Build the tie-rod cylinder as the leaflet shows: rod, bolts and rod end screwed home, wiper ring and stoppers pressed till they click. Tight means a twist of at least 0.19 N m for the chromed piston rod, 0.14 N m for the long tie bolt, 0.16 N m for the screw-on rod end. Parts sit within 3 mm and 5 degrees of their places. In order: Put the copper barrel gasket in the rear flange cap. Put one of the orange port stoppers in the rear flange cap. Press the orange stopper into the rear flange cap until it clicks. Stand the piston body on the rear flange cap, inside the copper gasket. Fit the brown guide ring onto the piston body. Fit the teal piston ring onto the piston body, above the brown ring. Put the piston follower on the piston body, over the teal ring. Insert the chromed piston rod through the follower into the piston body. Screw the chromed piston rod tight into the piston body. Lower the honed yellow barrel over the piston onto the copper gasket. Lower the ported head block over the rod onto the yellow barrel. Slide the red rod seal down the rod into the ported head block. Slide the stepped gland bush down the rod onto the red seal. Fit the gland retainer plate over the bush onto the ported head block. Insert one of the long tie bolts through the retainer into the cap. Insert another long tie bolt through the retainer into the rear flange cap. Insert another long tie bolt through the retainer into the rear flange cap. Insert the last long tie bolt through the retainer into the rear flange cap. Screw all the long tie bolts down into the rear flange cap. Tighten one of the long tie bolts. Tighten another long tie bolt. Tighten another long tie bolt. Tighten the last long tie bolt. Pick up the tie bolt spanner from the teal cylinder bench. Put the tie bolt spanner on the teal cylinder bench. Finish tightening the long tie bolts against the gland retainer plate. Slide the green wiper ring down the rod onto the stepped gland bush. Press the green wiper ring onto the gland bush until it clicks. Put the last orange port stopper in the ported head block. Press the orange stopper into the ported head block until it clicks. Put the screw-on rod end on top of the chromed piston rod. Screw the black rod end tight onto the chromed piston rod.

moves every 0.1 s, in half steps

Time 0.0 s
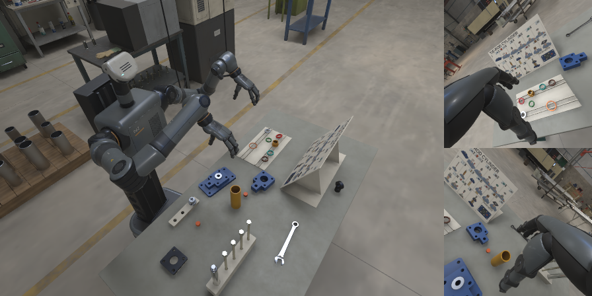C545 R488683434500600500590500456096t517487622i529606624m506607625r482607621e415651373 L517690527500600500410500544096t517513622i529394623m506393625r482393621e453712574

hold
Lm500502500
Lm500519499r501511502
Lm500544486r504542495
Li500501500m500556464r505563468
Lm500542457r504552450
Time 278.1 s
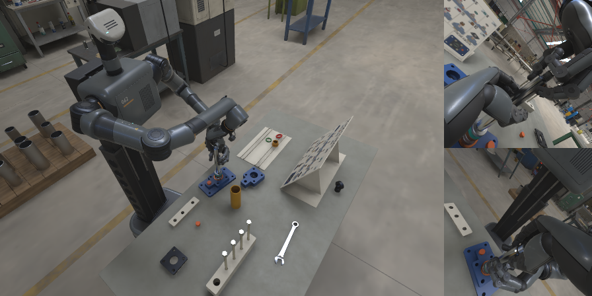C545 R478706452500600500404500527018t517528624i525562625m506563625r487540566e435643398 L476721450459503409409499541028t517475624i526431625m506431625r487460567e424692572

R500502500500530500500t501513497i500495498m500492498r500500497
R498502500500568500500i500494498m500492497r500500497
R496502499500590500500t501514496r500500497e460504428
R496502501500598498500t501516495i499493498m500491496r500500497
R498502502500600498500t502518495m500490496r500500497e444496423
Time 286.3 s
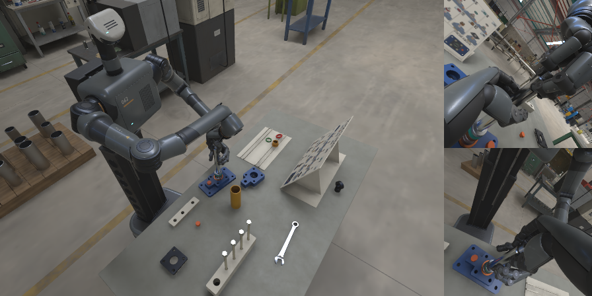C545 R478706452500600499440500580017t516529623i525562624m506563624r487540561e427643384 L476721450459503409409499541028t517475624i526431625m506431625r487460567e424692571

R498502502500598500500t503517495i499492498
R497502505500598500500r500501498e443478438
R498502502500598498500i499492497r500501498
R498502502500590498500
R498504502502580500500
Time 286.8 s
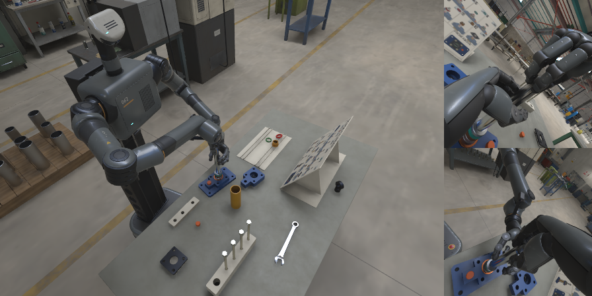C545 R478706452500600498518502598016t516529623i525561624m506563624r487541558e414636369 L476721450459503409409499541028t517475624i526431625m506431625r487460567e424692572

R498502502502576500500r500501499e472506481
R499502504502576498500
R499502504502578498500
R499502504500586498500
R501502504498594498500
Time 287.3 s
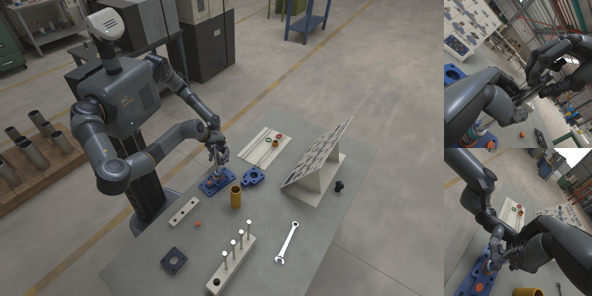C545 R478706453499600500584501554016t516529623i525561624m506563624r487542556e408645366 L476720449459503409409499541028t517475624i526431625m506431625r487460567e424692571

R503502506500596498500e525560532
R505500503500598498500
R504500501498600498500
R502500502498596498500
R500500502498564498500e536526550
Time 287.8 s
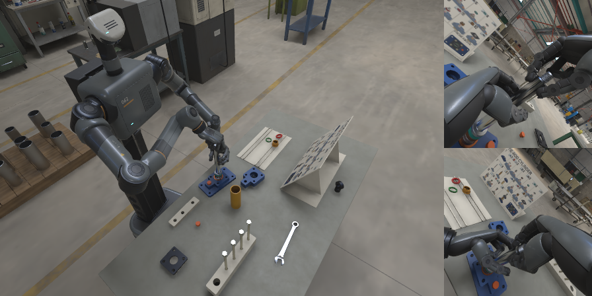C545 R479706453499600501594501467016t516529623i525561624m506563624r487542556e417660378 L477721450459503409409499541028t517475624i526431625m506431625r487460567e424692572

R500500502498526500500
R500500500498506500500t503516495i499494498r500501500
Rt503512497i500496499m500494498
Rt502510498m500495498
Rt501504499i500498499m500498499
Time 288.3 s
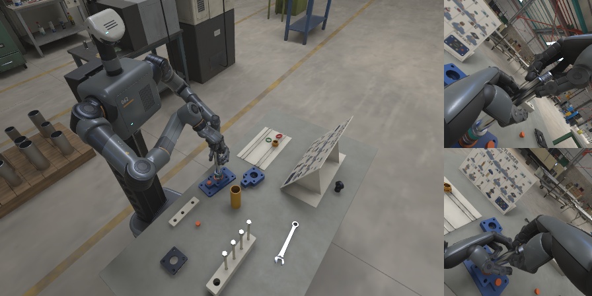C545 R479706453500600500590500456017t517530623i525562624m506563624r486543556e419660381 L476721450459503409409499541028t517475624i526431625m506431625r487460567e424692572

Rt499500500i500499500m500500499r500499500
R500500502500494500500t499499500i500501500m500501500
R500500500500488500500t500498500i500501500m500502500
R498500498500460500500t500498500i500502500m500502500
R498500500500426500500t500496500i500505500m500504500
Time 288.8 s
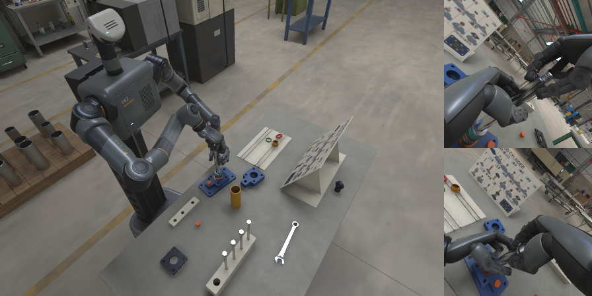C545 R479706454499600499595500470022t516527624i525563624m506566625r487542556e417659378 L477721450459503409409499541028t517475624i526431625m506431625r487460567e424692572

R496498499502408500500t500493500i501509500m500509500r500499505
R495498497502402502500i501509500e455448446
R497500496502404502500m500505500r500499505
R500500498502404500500m500501500r500499506
R500500498502410500500m500499500
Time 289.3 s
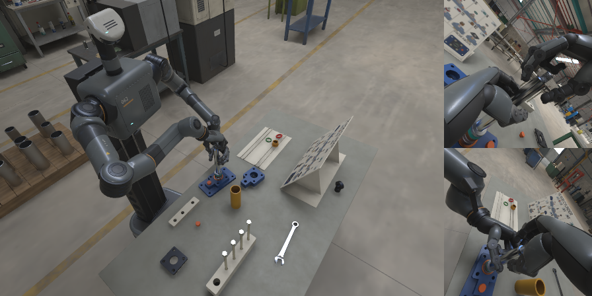C545 R478706453499600499584501555037t516520624i526574624m506575625r487540563e408645366 L476721450459503409409499541028t517475624i526431625m506431625r487460567e424692571

R500498498502418502500
R499498496502422502500
R501498496500424500500r500500501
R502498498500426500500e526506519
R500498500500420502500
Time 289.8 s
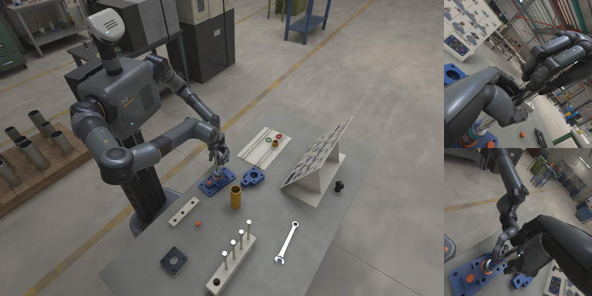C545 R478706453501600499525501597037t516520624i526574624m506574624r487540567e413635368 L476721450459503409409499541028t517475624i526431625m506431625r487460567e424692571

R500500500503410504500
R500498500503404504500
R500498500500402502500
R502498500500402502500
R502498500500402502500e556502577
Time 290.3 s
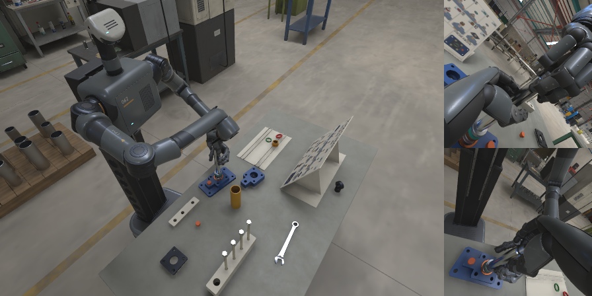C545 R478706452500600500449500586037t516520624i526574624m506574624r487540567e426643383 L477721450459503409409499541028t517475624i526431625m506431625r487460567e424692571

R502498500498404500500
R502498500498404500500
R500500500498432502500
R500500500498470502500
hold
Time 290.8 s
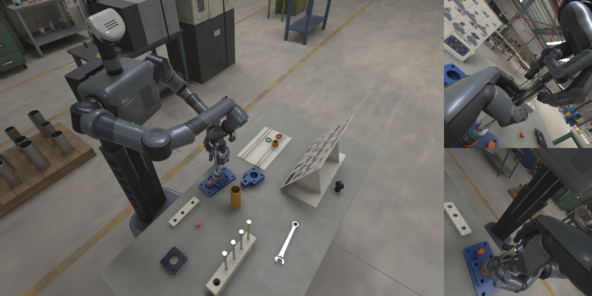C545 R479706452500600500404499528037t516520624i526574624m506574624r487540567e435643398 L477721450459503409409499541028t517475624i526431625m506431625r487460567e424692572

hold
hold
hold
Rt500504500i500497500m500496500
Rt500505500i500496500m500495500
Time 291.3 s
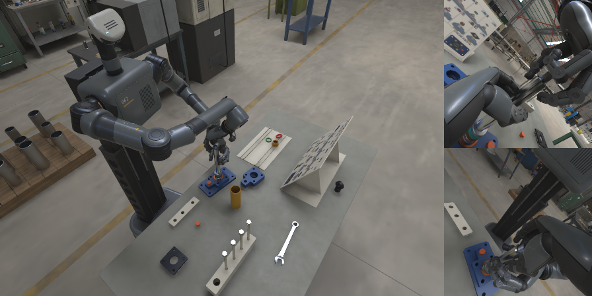C545 R478706452499600500404499527036t516520624i526573624m506573625r487540567e435643398 L477721450459503409409499541028t517475624i526431625m506431625r487460567e424692572

Rt500505500m500495500
Rt500504500i500496500m500495500
Rt500504500i500496500m500495500
Rt500504500i500496500m500495500
Rt500504500i500496500m500495500
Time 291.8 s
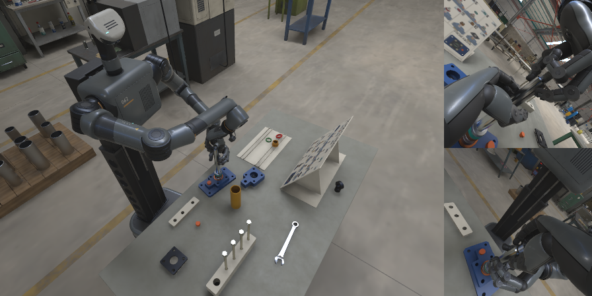C545 R478706452499600500404499527022t516527624i525567624m506565625r487540567e435643398 L477721450459503409409499541028t517475624i526431625m506431625r487460567e424692572

Rt500499500i500496500m500495500
Rm500500499
Ri500496500m500501499
Ri500496500
Rt500503500i500501500m500499500
R500500500500512500500t501510498i500498499m500496499r500500498e496492491
